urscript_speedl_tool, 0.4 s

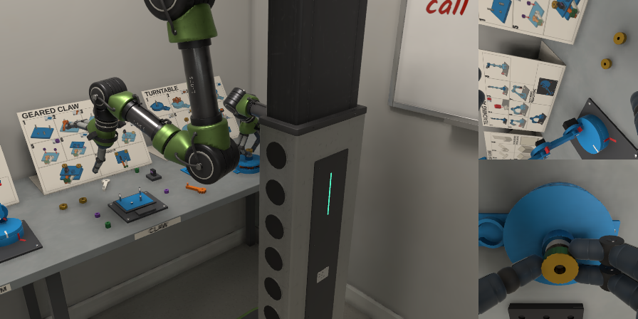R 33 629 1528, -1 100 2, -71 0 -71, 19, tips 0 -19 129, 12 17 130, -12 18 131. L -465 460 1177, -68 56 47, 46 83 -32, 126, tips 0 75 145, 12 -74 147, -12 -74 147. Base. Camera 692, 0 39 92, 100 1 0

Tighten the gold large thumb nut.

speedl(in_tool([0.001, 0.000, 0.000, 0.01, 0.01, 0.30]), a=5) # right
rq_move(246) # right
set_thumb([0.000, -0.003, 0.001]) # right
set_index([0.000, 0.000, 0.000]) # right
set_middle([0.000, 0.000, 0.000]) # right
speedl(in_tool([0.000, 0.000, 0.000, 0.00, 0.00, 0.00]), a=5) # left
rq_move(0) # left
set_thumb([0.000, 0.000, 0.000]) # left
set_index([0.000, 0.000, 0.000]) # left
set_middle([0.000, 0.000, 0.000]) # left
set_base([0.000, 0.000, 0.000])
